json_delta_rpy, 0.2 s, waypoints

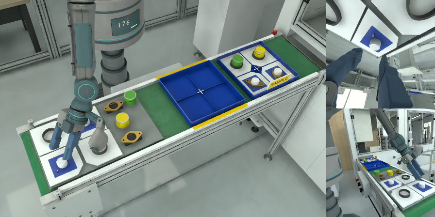R 560 -505 85, 21 -55 -81, 95 32 4, 47. Camera 1166 -608 1030, -48 40 -78, 60 80 4

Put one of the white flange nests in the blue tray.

{"arm": {"position": {"x": 1.1, "y": -15.2, "z": -4.8}, "rotation": {"roll": -0.3, "pitch": -0.3, "yaw": -4.0}}}
